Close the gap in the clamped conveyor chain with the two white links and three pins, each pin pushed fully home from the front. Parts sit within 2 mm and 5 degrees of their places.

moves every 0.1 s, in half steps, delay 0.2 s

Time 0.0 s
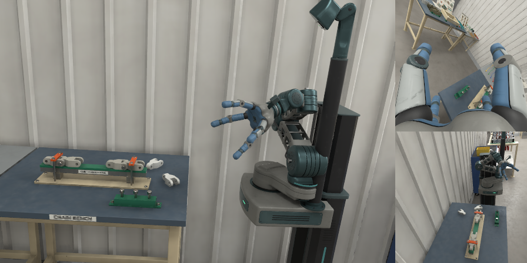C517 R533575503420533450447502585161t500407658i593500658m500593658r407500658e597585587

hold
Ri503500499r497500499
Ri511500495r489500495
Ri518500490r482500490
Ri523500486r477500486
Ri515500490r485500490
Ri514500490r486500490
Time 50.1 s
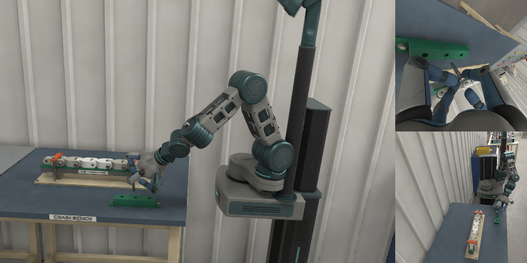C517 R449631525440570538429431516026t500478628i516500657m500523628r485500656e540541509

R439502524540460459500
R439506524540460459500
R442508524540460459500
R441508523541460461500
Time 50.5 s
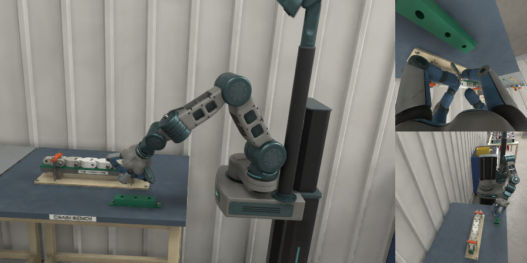C517 R437632530450575544413456477026t500478628i516500657m500523628r485500656e526544508

R441508523541460461500
R441508523542460458500
R441510523542462458500
R441510523541462461500
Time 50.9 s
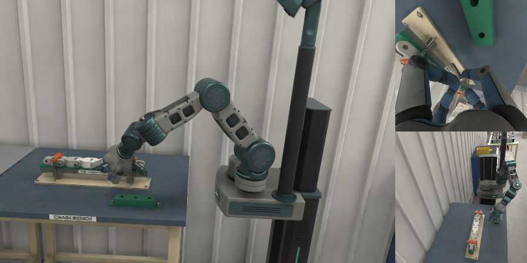C517 R423633536460574554419499441026t500478628i516500657m500523628r485500656e510550505

R441510523541460461500
R443508523541460461500
R445508522540462462500
R448508520536464464500
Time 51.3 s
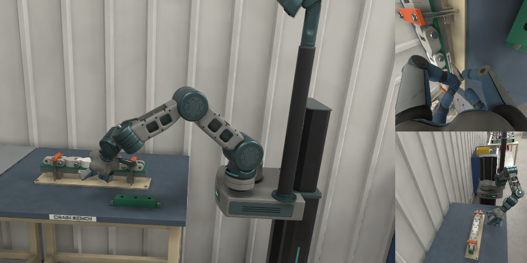C517 R411635541464568564443539427026t500478628i516500657m500523628r485500656e494558503

R461508517529472471500
R473506510519482482500e473528496
R486502504511490491500e491518497
hold
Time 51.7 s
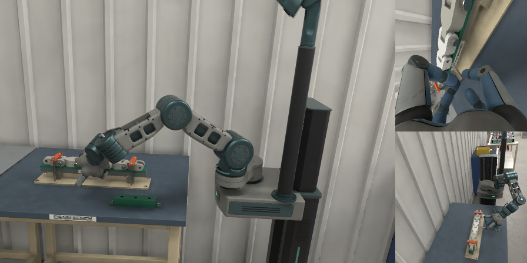C517 R404637544464563569464560428026t500478628i516500657m500523628r485500656e484564503

hold
hold
R501498509499502503500
R502498518499504506500
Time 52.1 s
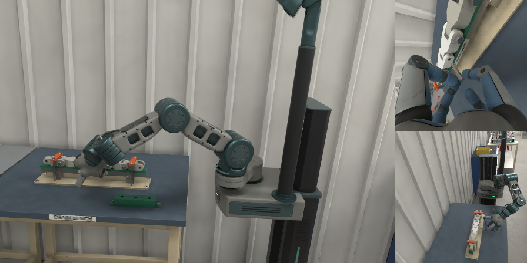C517 R403636544464562570466561428026t500478628i516500657m500523628r485500656e484565503

R501500523
R502500521
R500498522
R500498522
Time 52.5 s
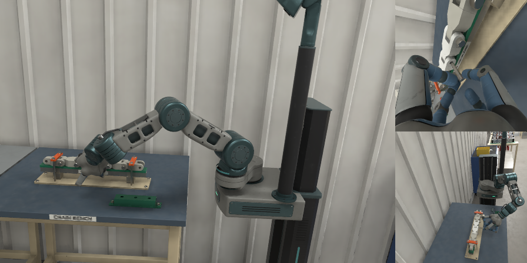C517 R404636548464561570464560429026t500478628i516500657m500523628r485500656e484564505

R500500526
R500500526
R500500526
R500500522
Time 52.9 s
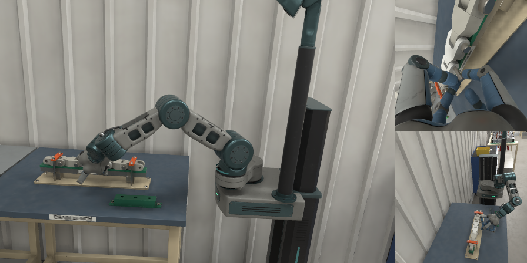C517 R404636553464561570464560429026t500478628i516500657m500523628r485500656e484563507

R500500514
hold
hold
hold
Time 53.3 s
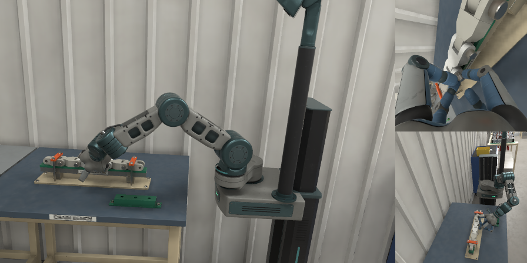C517 R404636556464561570464560429026t500478628i516500657m500523628r485500656e483562509

Ri507500500r493500500
hold
Ri507500499
Ri507500499r493500500
Ri506500501r494500501
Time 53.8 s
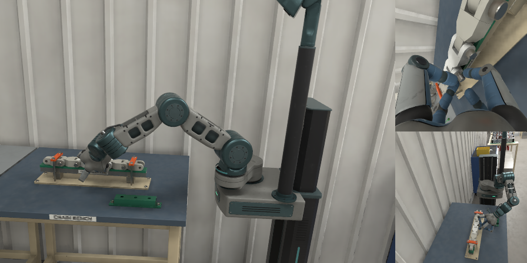C517 R404636556464561570464560429026t500478628i521500656m500523628r479500656e483562509

Ri504500501
Rr498500501
Ri500500501
hold
hold
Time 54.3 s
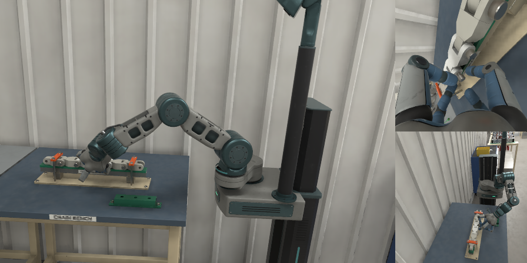C517 R404636556464561570464560429026t500478628i527500657m500523628r473500657e483562509

R496498483
R490494471
R478488471
R468484485
R471486500
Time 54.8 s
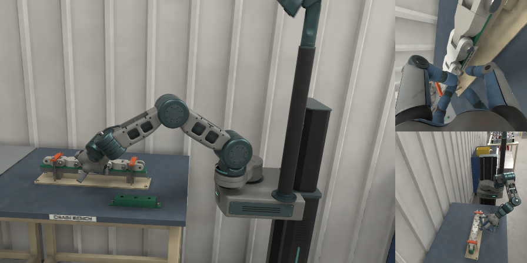C517 R401635551464561570464560429026t500478628i526500658m500523628r473500657e482564507

R478490507
R489494512
R497498514
hold
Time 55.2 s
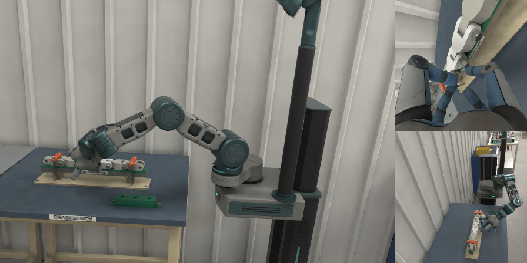C517 R397633552464561570464560429026t500478628i526500658m500523628r473500657e479565508

R499498503
hold
hold
hold
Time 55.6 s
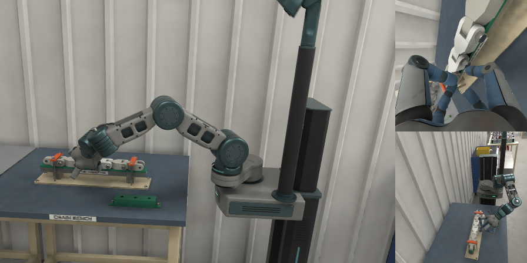C517 R397633553464561570464560429026t500478628i526500658m500523628r473500657e479565509

R502500503
R502500506
hold
hold
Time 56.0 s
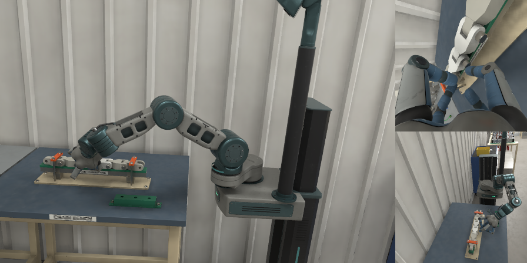C517 R397633554464561570464560429026t500478628i526500658m500523628r473500657e479565509

hold
R500498486
R499494469
R499484455
R501474454
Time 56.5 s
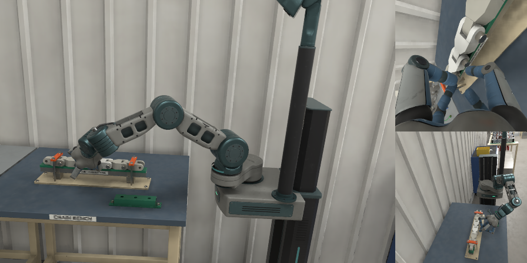C517 R397632551464561570464560429026t500478628i526500658m500523628r473500657e479565507

R502472463
R501476476
R499486488
hold
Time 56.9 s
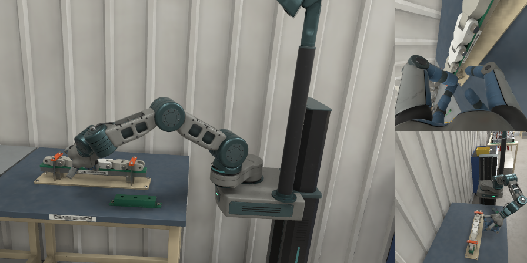C517 R397627543464561570464560429026t500478628i526500658m500523628r473500657e480565504

hold
hold
R514482496t500488502i580500494m500511501r421500494e517492493
R531462489t500481519i589500488m500521526r405500483
R546444482t500470528i575500484m500527528
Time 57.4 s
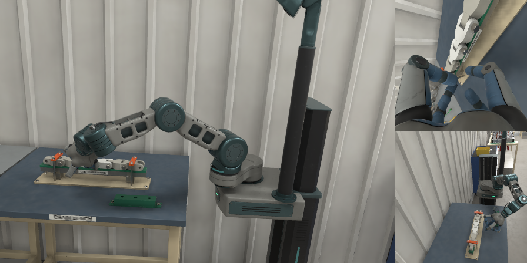C517 R397626542464561570464560429026t500478628i528500658m500523628r472500658e481565503

R549440480t500467523i534500483m500532522
R542448484t500476511i514500490m500524509r486500489
R534460487t500485503i508500493m500519504r493500494
R520478494i506500495
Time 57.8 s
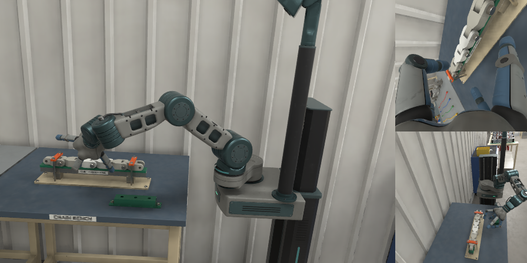C517 R407614538463561570464560429101t500438656i615500646m500558656r380500641e490557501

Ri506500495
Ri505500495m500502500
hold
Ri502500498
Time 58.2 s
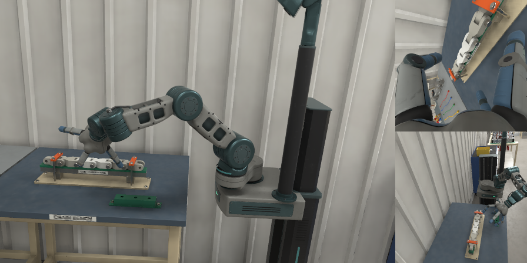C517 R410611538464561570464560429117t500432657i621500641m500568658r375500638e493555501

hold
hold
hold
hold
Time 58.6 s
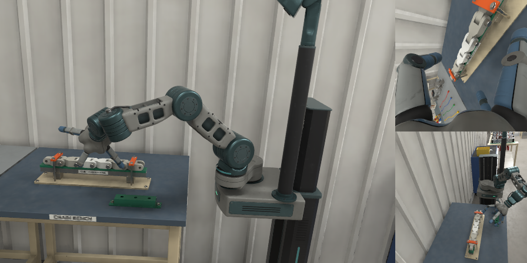C517 R410611538464561570464560429117t500432657i624500638m500568658r375500638e492555501

hold
hold
hold
hold
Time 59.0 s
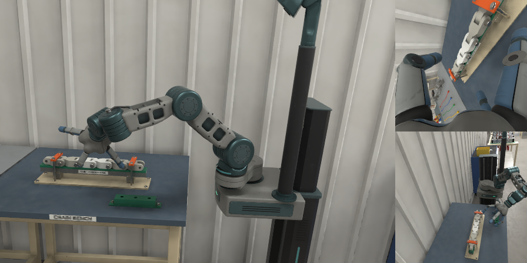C517 R409611538464561570464560429117t500432657i624500638m500568658r375500638e492555501

hold
hold
hold
hold
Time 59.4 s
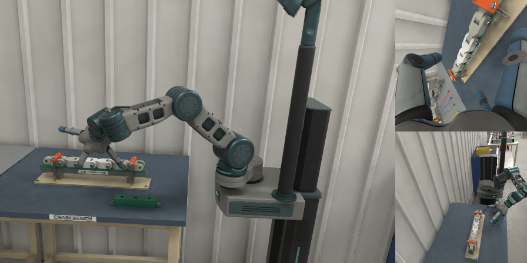C517 R409611538464561570464560429117t500432657i624500638m500568658r375500638e492555501

done
